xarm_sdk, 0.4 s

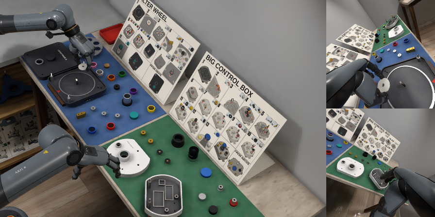R 465 -317 1073, 0 0 -100, 100 0 0, 96, tips 17 -13 122, 29 106 123, 6 107 125, -18 107 121. L 573 302 959, 1 1 -100, -64 77 0, 21, tips 16 -21 123, 26 -72 125, 6 -45 63, -14 -43 56. Base. Camera 291 -1117 2180, 30 64 -71, 93 -35 8
right.set_servo_cartesian([464.5, -317.1, 1073.2, -179.9, 0.0, 90.0])
right.set_gripper_position(850)
right.move_thumb(16.8, -12.6, 122.0)
right.move_index(29.1, 106.0, 123.5)
right.move_middle(5.6, 106.9, 124.6)
right.move_ring(-18.0, 106.8, 121.1)
left.set_servo_cartesian([572.7, 301.8, 959.2, 180.0, 0.6, -140.0])
left.set_gripper_position(182)
left.move_thumb(16.1, -21.5, 123.0)
left.move_index(25.8, -71.9, 124.5)
left.move_middle(5.6, -45.0, 63.2)
left.move_ring(-13.5, -42.7, 56.3)
base.move(0.0, 0.0, 0.0)

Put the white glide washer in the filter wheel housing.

right.set_servo_cartesian([464.9, -317.1, 1073.1, -180.0, 0.0, 90.0])
left.set_servo_cartesian([540.3, 279.7, 944.9, 180.0, 0.1, -140.1])
left.set_gripper_position(45)
left.move_thumb(18.0, -30.9, 121.2)
left.move_index(24.8, -62.0, 122.5)
left.move_ring(-13.3, -41.9, 56.7)
base.move(-0.2, 0.0, 0.0)
